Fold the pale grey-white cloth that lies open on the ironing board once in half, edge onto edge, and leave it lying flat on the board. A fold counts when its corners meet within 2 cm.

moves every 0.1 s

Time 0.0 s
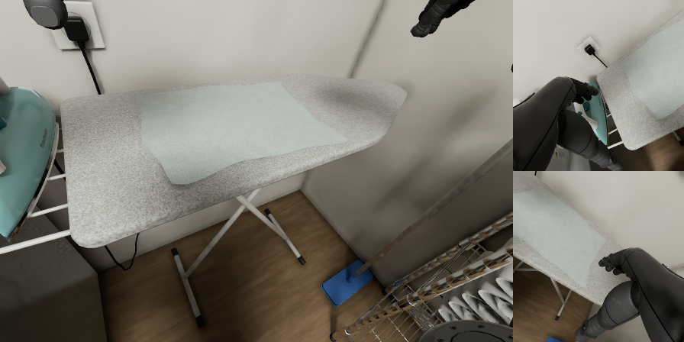C544 R564513325500600500449500586096t515488623i521606624m504606625r487607622l472604602e622513264 L468510297500600500551500414096t515512623i521394624m504394625r487393622l472396602e422490229

R500499498 L500499498
Re499496493
Re497487482
R499498499e493480473
Re490477469
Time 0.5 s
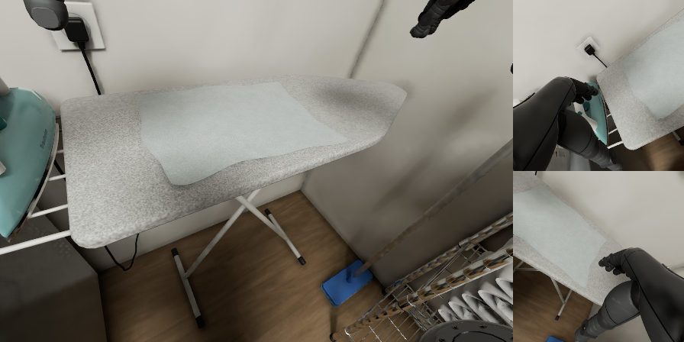C544 R564513325500600500449500586096t515488623i521606624m504606625r487607622l472604602e621509259 L468510297500600500551500414096t515512623i521394624m504394625r487393622l472396602e422490229

Re487477470
Re486477470
Re487481476
R500499498
hold
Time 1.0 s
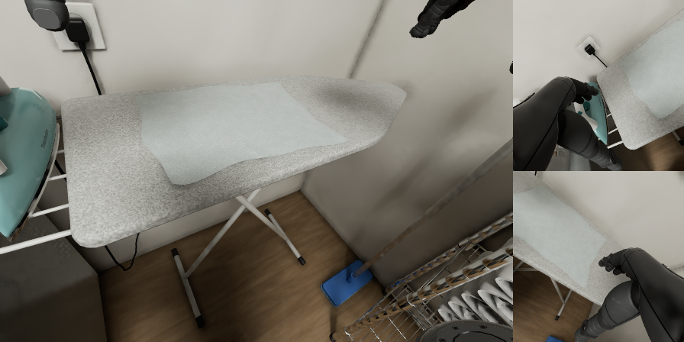C544 R564513325500600500449500586096t515488623i521606624m504606625r487607622l472604602e615500247 L468510297500600500551500414096t515512623i521394624m504394625r487393622l472396602e422490230

hold
hold
hold
R498506504500501500500t500502501i500498501m500497500r500497500l500498501e503505506 L501507502t500498501i500502501m500503500r500503500l500502501
R497515510500503500500t500508501i500492501m500492500r500492500l500494503e507510514 L504516506t500492501i500508501m500508500r500508500l500506503
R496525517500505500500t500511501i500489501m500488500r500488500l500492504e511516522 L508527510t500489501i500511501m500512500r500512500l500508504
